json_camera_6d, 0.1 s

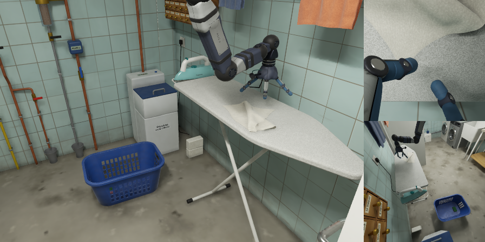R 409 -130 1313, 5 87 48, 30 -48 83, 29, tips 0 -22 146, 115 0 129, 0 23 147, -115 0 129. Base. Camera 1466, -2 -88 -47
{"arm": {"position": [0.409, -0.130, 1.313], "rotation": [-0.951, -0.105, 0.290, 0.304, -0.476, 0.825], "gripper": 0.029, "thumb": [0.000, -0.022, 0.146], "index": [0.115, 0.000, 0.129], "middle": [0.000, 0.023, 0.147], "ring": [-0.115, 0.000, 0.129]}, "base": [0.000, 0.000, 0.000]}

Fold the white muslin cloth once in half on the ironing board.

{"arm": {"position": [0.410, -0.129, 1.313], "rotation": [-0.946, -0.113, 0.304, 0.320, -0.474, 0.821], "gripper": 0.030, "thumb": [0.000, -0.023, 0.147], "index": [0.115, 0.000, 0.129], "middle": [0.000, 0.024, 0.146], "ring": [-0.114, 0.000, 0.129]}, "base": [0.000, 0.000, 0.000]}
